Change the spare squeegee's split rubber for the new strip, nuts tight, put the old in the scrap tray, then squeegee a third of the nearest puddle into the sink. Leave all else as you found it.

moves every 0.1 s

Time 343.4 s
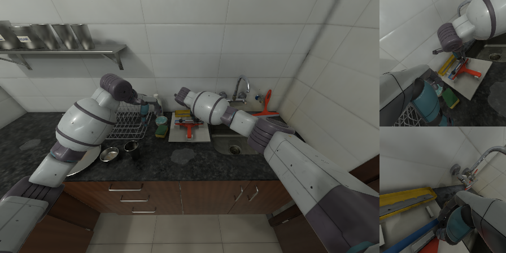C542 R515646428500600500584500555020t521537654i534575655m509578655e573586330 L450612388500600500460500409087t521495653i530389655m506388654e378614287 E500542

R500501499500492499500t500499500m500501500e509496500
R501501500500473500500i500501500m500501500
R502500500499452500500t500497500i500503500m500504500e556494489
R503500499499440501500t500496500i500507500m500505500
R503499499500439501500i500506500m500503500e560491483
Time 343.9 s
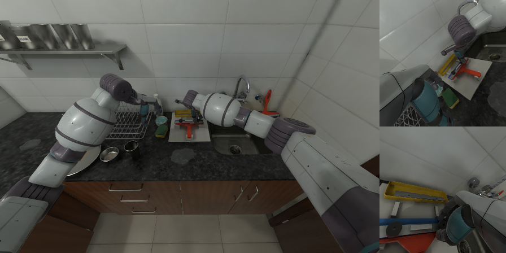C542 R515646428502600499541500591027t521534654i534580655m509582654e590584327 L450611388500600500460500409087t521495653i530389655m506388654e378614287 E500542

R502499499500446502500t501499500e548485486
R500498500500453502500
R500498500500459503500t501503500i500499500e524488493
R501500500500472503500t500507500i500495500m500496500
R502499502500487502500m500495500
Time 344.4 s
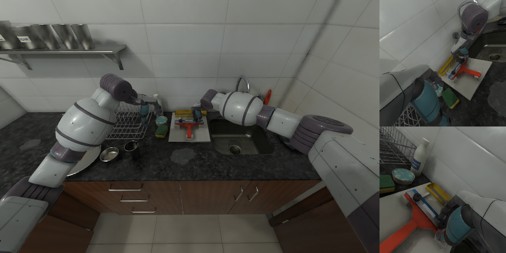C542 R516646428502600500465500594027t522535654i534582655m509582654e606578323 L450612388500600500460500409087t521495653i530389655m506388654e378614287 E500542

R500499501i500495500
R500500500500500501500t500502499i500499500m501500500
R500500500t500506498i500497499m500499499
Rt501511496i499495498m500497498
Rt501513496i499493498m499495498
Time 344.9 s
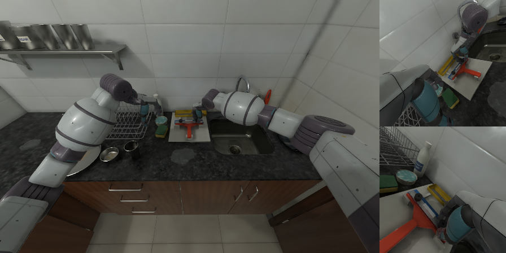C542 R516646428500600500463500593019t521539653i534579655m509579654e606578322 L450611388500600500460500409087t521495653i530389655m506388654e378614287 E500542

hold
Ri499493498
R500499500500501500500
R500499500500508500500t501512497
R500500500500519500500i499493498
R499500499500531500500
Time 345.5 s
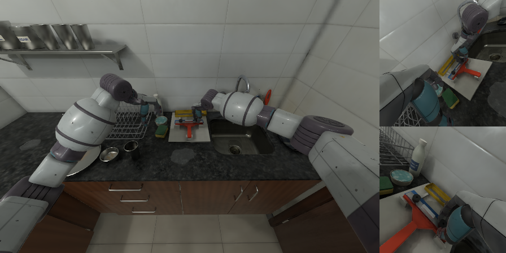C542 R516646428500600500474500597018t520540653i534579654m508578654e605579323 L450611388500600500460500409087t521495653i530389655m506388654e378614287 E500542

R498500499500539500500t503512497i499493498m500495498e478505508
R498500500500544499500
R498500500500545499500
R498501500500545499500e456506514
R498500500500545498500
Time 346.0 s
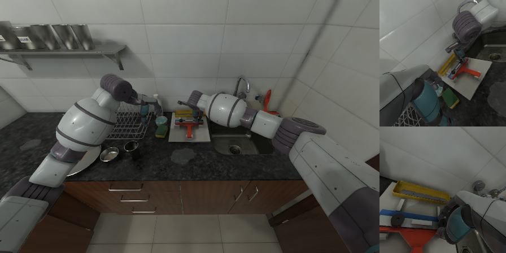C542 R515647428498600500546501589017t520541653i534578654m509578653e591583327 L450612388500600500460500409087t521495653i530389655m506388654e378614287 E500542

R498500501500543498500
R498501500500538498500t502510497m500496499e452502511
R499500500499524498500t501504499i499497499m500498499
R500500499499509498500t500499500i500501500m500501500
R500500499500499499500
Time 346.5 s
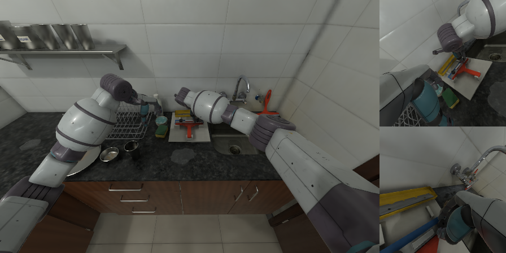C542 R515646428500600500584500555019t520540653i534579654m509579653e573584331 L450612388500600500460500409087t521495653i530389655m506388654e378614287 E500542

R500500499500495499500t500499500i500501500m500501500
R501500500500477500500i500501500m500501500
R501500501500455500500t500498500i500502500m500502500e552495490
R503500500500442500500t500497500i500503500m500503500
R503499499499439501500t500497500i500502500m500503500e560491483
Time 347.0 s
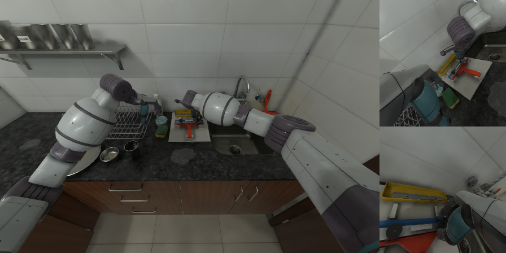C542 R515646428502600500545499589024t520537653i534582654m509581654e589582328 L450612388500600500460500409087t521495653i530389655m506388654e378614287 E500542

R502500499499444502500t501496500e550487485
R501499500500452502500e537484489
R500499500500457502500t501500500i499500500m500501501
R500499501500469503500t500504500i499496500m500498501
R501500501500484503500i500495500m500496501
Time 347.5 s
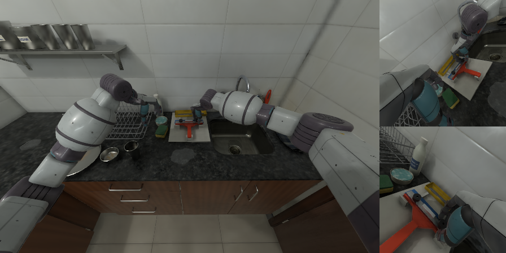C542 R516646428502600500466500594028t521535653i534582655m509584654e605576323 L450612388500600500460500409087t521495653i530389655m506388654e378614287 E500542

Rt500504500i500495500m500495500
Rt500503500i500496500m500495500
Ri500499499m500499499
Rt501506499i499497499m500498499
Rt501511497i499496499m500496498
Ri499495499
Rt501511497i499493498m500494498
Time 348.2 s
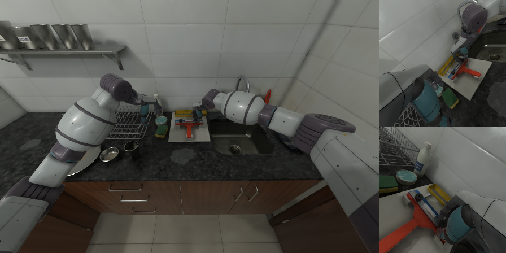C542 R515646428500600500462500593018t521540653i534578655m509579654e606577323 L450612388500600500460500409087t521495653i530389655m506388654e378614287 E500542

Rt501511497
R500500500500507500500m500493498
R500500499500517500500m500494498e496499502
R500500499500529500500t502512497
R499500499500538499500
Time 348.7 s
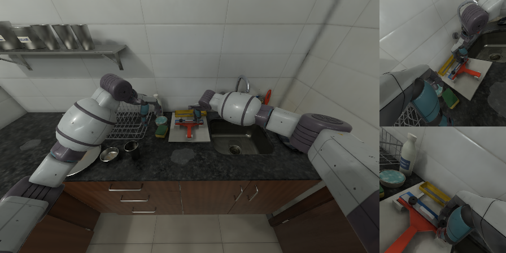C542 R516647428499600500490500599018t521540653i534577654m509578654e604577324 L450612388500600500460500409087t521495653i530389655m506388654e378614287 E500542

R498501500500543499500e471507511
R498501501500545499500
R498501501500546499500
R498501501500546498500e452505514
R498501500500543498500
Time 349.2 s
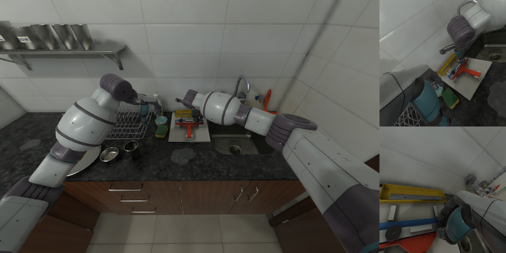C542 R515646428499600500563501577018t521540653i534577654m509578654e587581329 L450611388499600500460500409087t521495653i530389655m506388654e378613287 E500542

R499500500500539498500
R499500500499527498500t501506498i500497499m500497499
Rt500499500i500501500m500501500
R499500499500501499500
R500500499500497499500t500499500m500501500
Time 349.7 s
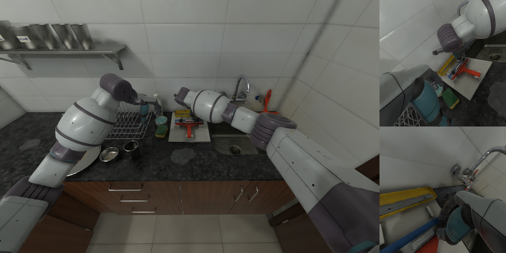C542 R515646428500600500583500556021t521538653i534579654m509580654e574582332 L450611388500600500460500409087t521495653i530389655m506388654e378613287 E500542

R501501500500481500500t500499500i500501500e522495497
R501501500500459500500t500498500i500502500m500502500
R502500499500443500500t500496500i500504500m500504500e564491485
R503500498499439501500t500497500i500502500m500503500
R502498500500443502500e552487485
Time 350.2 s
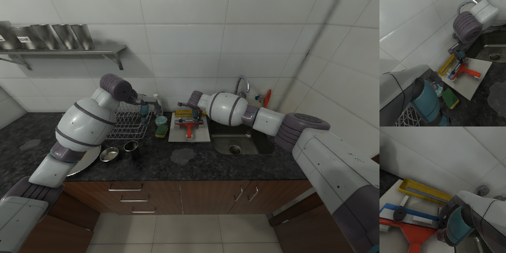C542 R515647428502600499519500598028t521534653i534582654m509583654e593579327 L450611388500600500460500409087t521495653i530389655m506388654e377614287 E500542

R501499500500451502500t500499500i500501500e539484489
R500499500500457502500t500499500
R500499501500466502500t500503500i500498500m500497500
R502498501500481503500t500504500i500496500m500495500
R501499500500493502500i500496500
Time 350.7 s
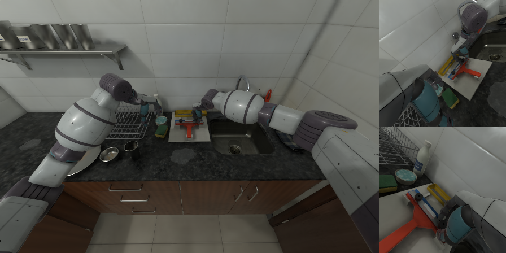C542 R516646428501600500463500593023t521537653i534580654m509580654e606574324 L450611388500600500460500409087t521495653i530389655m506388654e378614287 E500542

R501500500t500503500i500496500m500496500
Ri499500500m500500499
Rt501507498i499498499m500498498
Rt501512496i499496498m500496497
Ri499495498m500495498
Rt501511497i499494498m500494498
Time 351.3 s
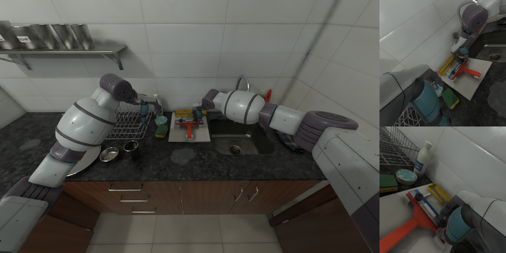C542 R516646428501600500463500593018t522540652i533579654m509578654e606575323 L450611388500600500460500409087t521495653i530389655m506388654e378614287 E500542

Rm500494499
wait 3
R499500500500510500500e497498502
R499499500499522500500
R498499500500534500500
R498499500500541500500e477506508
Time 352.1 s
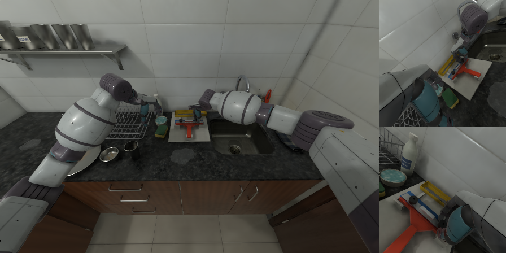C542 R516646428500600499488501599018t521540652i533578654m509578654e603575325 L450611388500600500460500409087t521495653i530389655m506388654e378614287 E500542

R498499500500544500500
R498499500500545499500e462504513
R498500500500546498500
R498498500500545498500
R498499500500542498500e451504511
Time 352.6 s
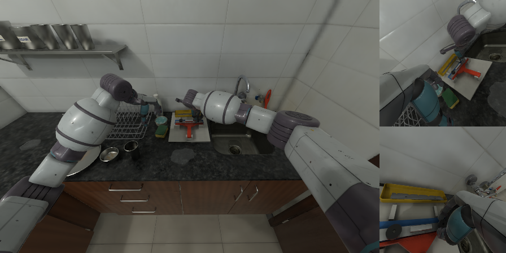C542 R515646428499600500562501579018t521540652i533578654m509578654e585579330 L450612388499600500460500409087t521495653i530389655m506388654e378614287 E500542

R498500500500536498500t501508498i500496499m499496498
R499499500500521498500t500503500i500499500m500499500
R500500500500506499500t500499500i500501500m500501500
R501500500500498499500
R501500500500493499500t500499500i500501500m500501500
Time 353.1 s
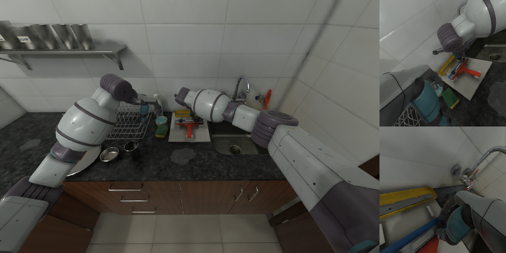C542 R515646429500600500583500556021t521538653i534579654m509579654e574580332 L450612388500600500460500409087t521495653i530389655m506388654e378614287 E500542

R501500500500473500500i500501500m500501500e531495495
R501500500500452500500t500498500i500503500m500502500
R503499499500441501500m500502500e564491485
R502500498500441501500i500501500
R502499500500447502500t500498500m500502500e545487487
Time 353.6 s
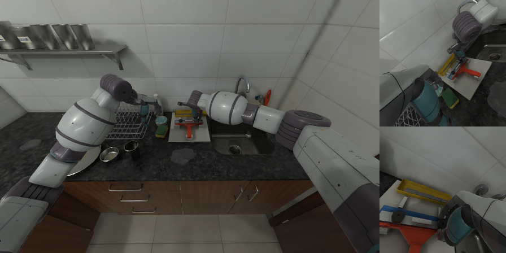C542 R515647429502600499531500595025t521536653i534582654m509581654e596577327 L450612388500600500460500409087t521495653i530389655m506388654e378614287 E500542

R500499500500454502500e533485490
R500498501500459502500t501499501i500502501m500500501
R500500500500470502500t501503500i500499500m500496500
R501498502500485503500t501504500i500497500m500495500
Rt500505500i500495500m500495499
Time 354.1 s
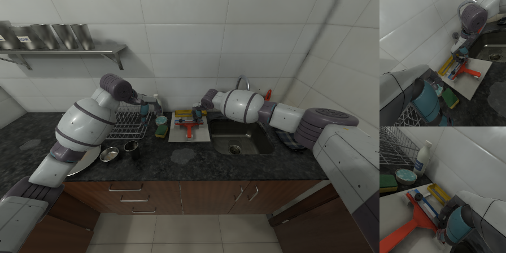C542 R515646428501600500462500593024t521537653i534581654m509580655e606572324 L450611388500600500460500409087t521495653i530389655m506388654e378614287 E500542

Rm500500499
Rt500499500i500496500m500501500
Rt500504498i500499499m500497499
Rt501509497i499497499m500494499
Rt501508498i499499499m500495499
Rt501506499m500497499
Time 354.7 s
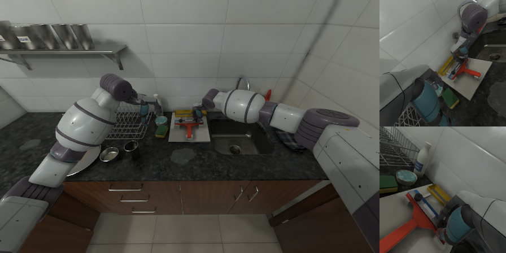C542 R515646429500600500462500593019t521539653i533579654m509577654e606573324 L450611388500600500460500409087t521495653i530389655m506388654e378614287 E500542

Rt501507499
R500500499500507500500t501508498i500497499m499496498
R499500499500517500500e495499503
R498500499500529499500t501509497i500496499m500495498
R498500500500538499500t501510497i499495499m500494498
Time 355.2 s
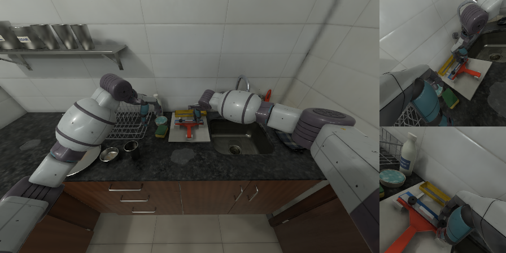C542 R515646428500600500490500599018t521540652i534579654m509577654e604573325 L450611388500600500460500409087t521495653i530389655m506388654e377614287 E500542

R497500500500543499500t501511497e471505511
R497500500500545499500t501512497i499494499
R498500501500546499500
R498500501500546499500m500494498e452506513
R498500500500543498500t502512497
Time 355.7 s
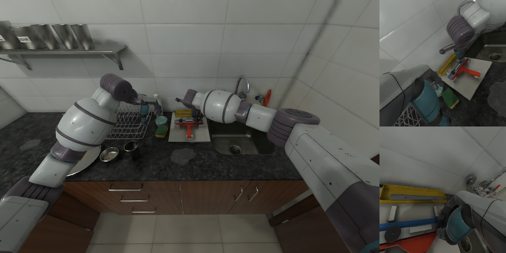C542 R515646429498600500563501577017t521540653i534578654m509577654e587577330 L450612388499600500460500409087t521495653i530389655m506388654e378614287 E500542

R499500500500539498500i499495498
R499501499499527498500t501506499i499498499m500497499
R499500500t500499500i499500500m499500500
R500500500500501499500i500501500m500501500
R501500500500497499500t500499500e503496501
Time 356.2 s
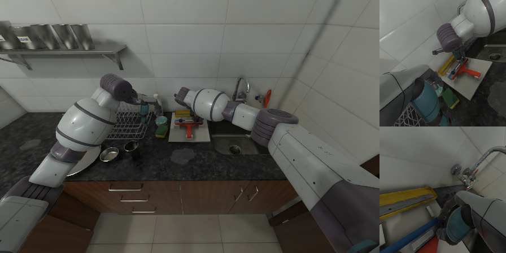C542 R515646429500600500583500556020t521538653i534579654m509578654e574578333 L450612388500600500460500409087t521495653i530389655m506388654e378614287 E500542

R501501500500481499500t500499500i500501500m500501500e522494498
R500500501500459500500t500499500i500502500m500502500
R501500499500444501500t500497500i500503500m500504500e562492486
R503500498500440501500
R503499498500444501500i500501500m500503500e550489484
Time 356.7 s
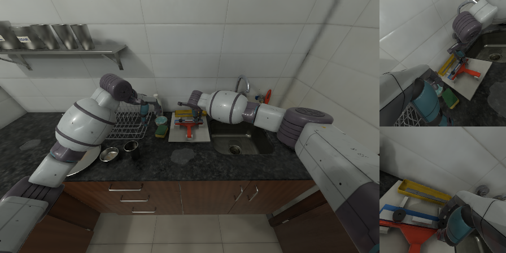C542 R515647429502600500520500598027t521535653i534583654m509582654e593575329 L450611388500600500460500409087t521495653i530389655m506388654e377614287 E500542

R501499499500452502500t500499500m500501500e537485488
R500498501500457503500t500499500
R500500500500464502500t501502500i500499500m500498500
R502500501500479502500t501504500i500496500m500496500
R500498501m500496500
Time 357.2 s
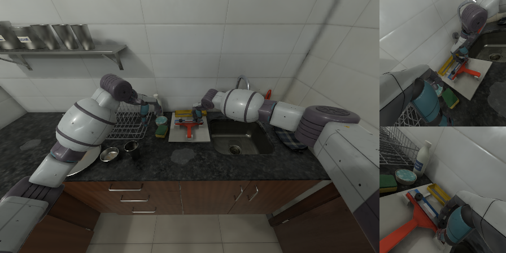C542 R515646429501600500463500593023t521537653i534581654m509580654e605570325 L450612388500600500460500409087t521495653i530389655m506388654e378614287 E500542

Rt500503500i500496500m500495500
R500500499500500501500t500499500i499500500m501500500
Rt500504499i499499499m500499499
R500500500t501508498i499497499m500498499
Rm500497499
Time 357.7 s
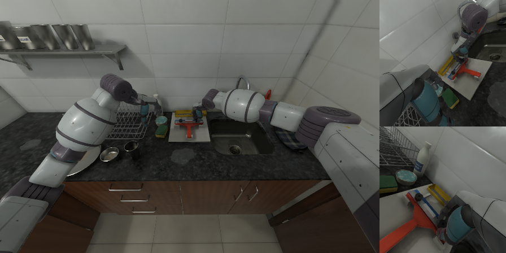C542 R515646429500600500463500593019t522539653i533580654m509579654e606571324 L450612388500600500460500409087t521495653i530389655m506388654e378614287 E500542

Rt501508498i500495499m500496499
hold
R500500500500503500500t500508498m500495498
R500500499500512500500t500509498i499495499e497497502
R500500499500524500500
R500500499500535500500t501510498i499495499
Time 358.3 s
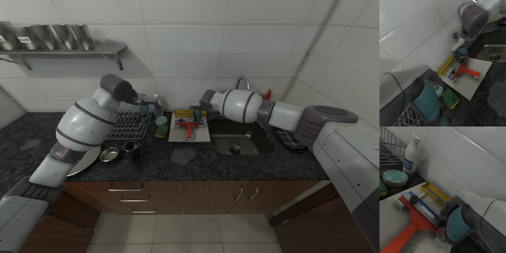C542 R516647429499600500484500599018t520540653i534578654m509578654e605570325 L450612388500600500460500409087t521495653i530389655m506388654e378614287 E500542

R498501499500541499500t503512497i499495499m499494498e476506510
R498501500500544499500i499494498
R498501500500545499500e460505514
R498500500500546499500
R498500501500544498500
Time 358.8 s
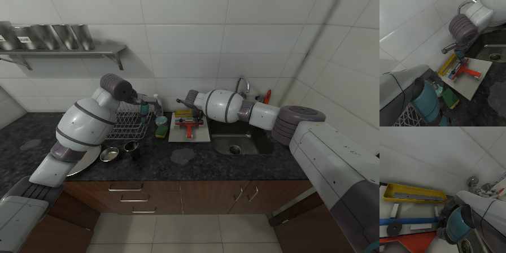C542 R515647429498600500558501581017t521540653i534578654m509577654e589574330 L450612388500600500460500409087t521495653i530389655m506388654e378614287 E500542

R498501500499541498500e450506512
R498500500499533498500t501508498i499496499m500496499
R498500500499518498500t500502500i500499500m500499500
R499500500500504498500t500499500i500501500m500501500
R500500500500498499500
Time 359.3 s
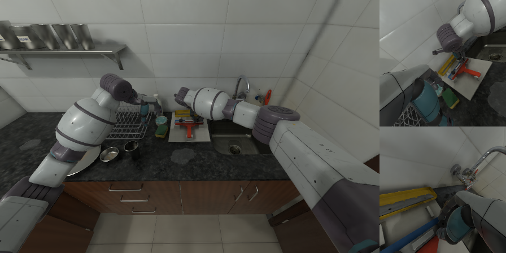C542 R515646429500600500583500555020t520539653i534579654m509579654e574576333 L450612388500600500460500409087t521495653i530389655m506388654e378614287 E500542

R500500500500489500500t501499500i500501500m500501500
R500500500500468500500t500499500i500501500m500501500e537493494
R501500500500449500500t500497500i500503500m500504500
R503500499500441501500i500503500e562490484
R502500498499442502500i500502500
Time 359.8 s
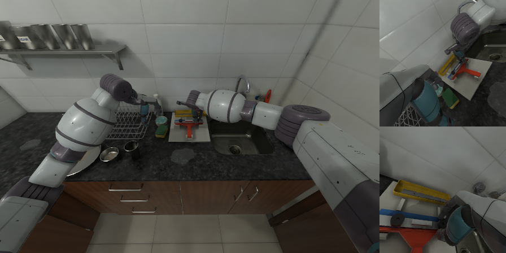C542 R515647429502600499528500596027t521536653i534583654m509582654e591573330 L450612388500600500460500409087t521495653i530389655m506388654e377614287 E500542

R502500499500449502500t500498500e542489486
R500500500500456502500t501498500e530487490
R500500501500461502500t501500500
R500499501500472502500t501504500i500496500m500496500
hold
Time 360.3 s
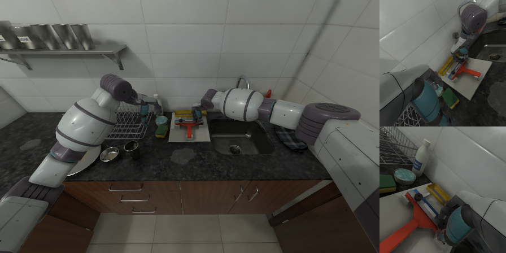C542 R515647429501600500463500593025t522536653i534581654m509581654e605568325 L450612388500600500460500409087t521495653i530389655m506388654e378614287 E500542

R501499500500497502500t500504500i500496500m500496500
Rt500499500i500501500m501500500
R500500500t500503499i500499499m500499499
Rt500506498i499498499m500497499
Rt500505499m500498499
Rm500498499
Rt500505499i500498500m500497499
Rt501507499i500497500
Rt501507498m500496499
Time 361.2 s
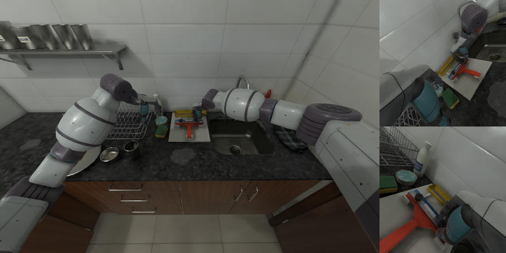C542 R515647429500600500463500593019t522540653i534578654m509579654e606569325 L450612388500600500460500409087t521495653i530389655m506388654e378614287 E500542

Rt501508498i500496499m500495499
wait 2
R500501499500510500500i499496499e498497502
R499501499500522500500
R499501498500533499500t500509498
R498501499500540499500t501510498i499495499m499494498e478505509
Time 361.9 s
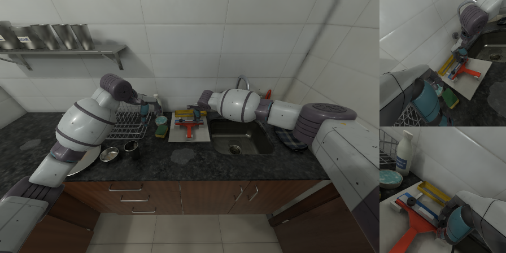C542 R515646428500600500495500600018t521540653i534578654m509579654e603569326 L450611388500600500460500409087t521495653i530389655m506388654e378614287 E500542

R498501499500545499500t501511497
R498501500500546499500t502512497i499494499m500493498e462506513
R498501500500546499500
R498500500500545498500e452505512
R499501500500542498500
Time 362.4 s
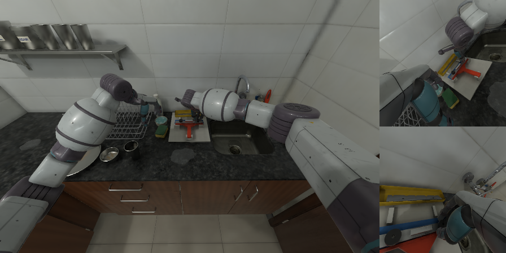C542 R515646428499600500568501574018t522540653i534577655m509579655e585572332 L450612388499600500460500409087t521495653i530389655m506388654e378614287 E500542

R499500500499536498500t501509498i499496499m499495498
R499501499499521499500t500503499i500499499m500498499
R499501499500506499500t500499500i500501500m500501500
R501501500500498499500
R501501500500493499500i500501500m500501500
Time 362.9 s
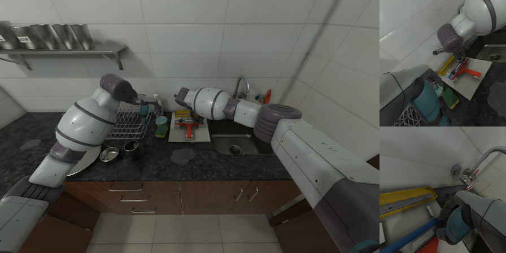C542 R515646428500600500582500557021t522538653i534579655m509580655e575574334 L450611388500600500460500409087t521495653i530389655m506388654e378614287 E500542

R501501500500473500500t500499500i500501500m500501500e531492495
R501501500500452500500t500497500i500503500m500504500
R503499499500441500500t500496500i500504500m500505500e562488485
R503499498500441501500m500503500
R502498499500448502500t500498500e545490486
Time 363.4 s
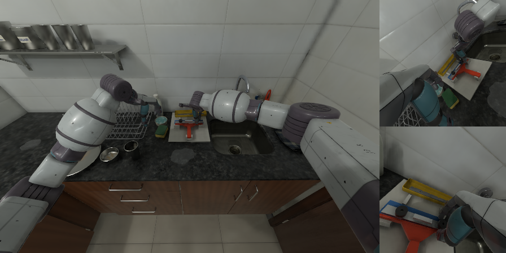C542 R515647428502600500512500599029t521534653i534583655m509584655e596570329 L450612388500600500460500409087t521495653i530389655m506388654e377614287 E500542

R501498500500456502500m500499500e531486490
R500499501500461502500t500499500
R500498502500469502500t500503500i500497500m500496500
R502500501500483502500t500505500i500495500m500494500
hold
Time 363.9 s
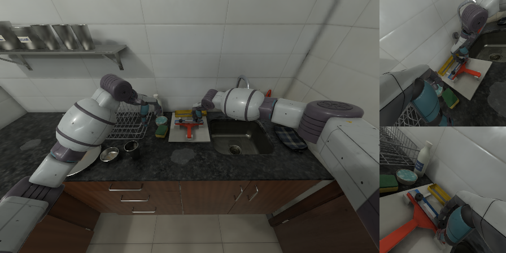C542 R515647428501600500463500593024t521536653i534581655m509581655e605566326 L450612388500600500460500409087t521495653i530389655m506388654e378614287 E500542

Rt500504500i500495500m500496500
Rt500502499i499499499m500498499
Rt500507498i499496499m500496498
R500500500t501513496i499495498m499494497
hold
Ri499494498
Rm500494498
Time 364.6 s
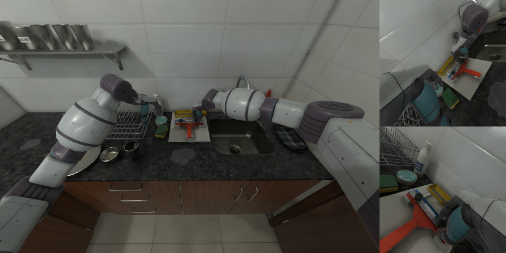C542 R515647428500600500462500593018t522539652i534578654m508577654e606567325 L450612388500600500460500409087t521495653i530389655m506388654e378614287 E500542

R500499500499505500500e498496502
R500499500500515500500
R499499500500526500500
R498501499500536500500e483504507
R498500500500542499500
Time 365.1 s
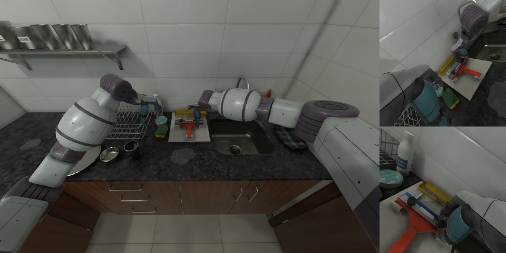C542 R515647428499600499494501600018t521539652i533578654m509577654e602567327 L450612388500600500460500409087t521495653i530389655m506388654e378614287 E500542

R498500500500545499500
R498500500500545499500e459506514
R498500501500545498500
R498499501500544498500
R498500500500541498500e451506511
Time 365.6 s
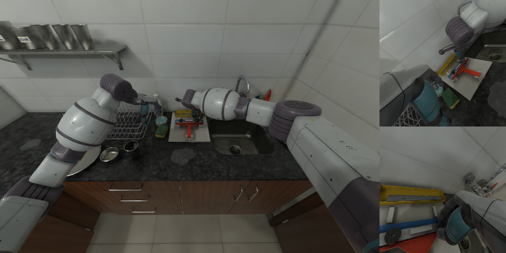C542 R515647429499600500566501575018t521539652i533578654m509577654e583571333 L450612388499600500460500409087t521495653i530389655m506388654e378614287 E500542

R499500499500531498500t501507498i500497499m500497499
Rt500501500i500499500m500499500
R499500499499502499500t500499500i500501500m500501500
R499500499500497499500
R500500499500485500500t500499500i500501500m500501500
